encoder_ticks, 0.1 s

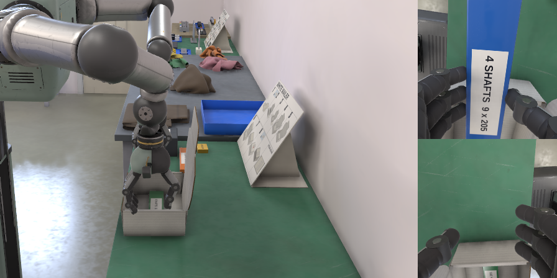R joints 100 55 -120 135 -71 -12 -14, 357 -250 167, 1 0 -100, -100 -1 -1, 61, tips 0 -40 144, 23 38 146, 0 39 147, -23 38 146. L joints 91 39 -115 132 -71 -16 3, 346 169 137, 0 1 -100, 100 6 0, 38, tips 0 27 144, 23 -28 146, 0 -28 146, -23 -28 146. Torso joints 798. Base. Camera 392 -1400 758, 8 93 -35, 100 -7 4
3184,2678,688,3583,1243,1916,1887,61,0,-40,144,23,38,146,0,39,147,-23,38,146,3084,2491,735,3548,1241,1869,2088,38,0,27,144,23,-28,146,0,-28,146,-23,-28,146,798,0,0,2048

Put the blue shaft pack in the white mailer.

3192,2679,684,3586,1244,1919,1890,61,0,-41,144,23,38,146,0,38,147,-23,39,146,3078,2365,762,3497,1233,1897,2157,23,0,2,134,23,-14,143,0,-13,143,-23,-14,142,796,0,0,2048
